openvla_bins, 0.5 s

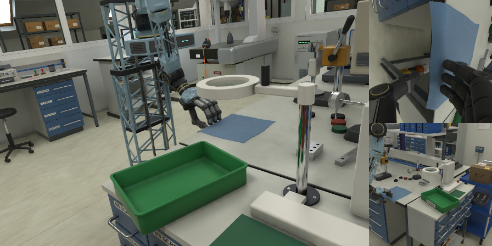R 107 -3 1143, 58 78 -23, 43 -53 -73, 44, tips 0 -34 176, 30 33 178, 0 33 178, -30 33 178. Camera 407, -11 -93 -35

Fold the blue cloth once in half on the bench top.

135 133 123 93 145 94 74 128 128 128 128 128 128 128 128 128 128 128 128
